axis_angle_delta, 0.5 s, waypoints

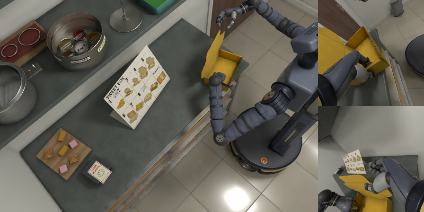R 550 -62 1101, -14 92 -37, 99 15 1, 41, tips 15 19 125, 21 75 126, 4 75 125, -12 76 122, -28 78 110. L 406 163 859, 5 1 -100, -18 98 0, 5, tips 15 -37 125, 22 -57 126, 2 -57 124, -11 -40 56, -20 -33 60. Base. Camera 43 1029 2392, 34 -31 -89, -79 -61 -9

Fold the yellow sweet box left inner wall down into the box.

right position: -0.2 3.9 -1.3; rotation: -0.82 0.15 0.56 1.3; gripper: 4.2; thumb: 0.0 0.0 0.0; index: 0.0 0.0 0.0; ring: 0.0 0.0 0.0
left position: -0.1 0.0 -1.5; rotation: -0.21 0.97 0.12 2.5; gripper: 0.0; thumb: 0.5 -2.4 -0.9; index: 0.0 0.1 0.0; middle: 0.0 0.2 -0.1; ring: 0.0 0.1 0.6; little: 0.1 0.0 -0.1
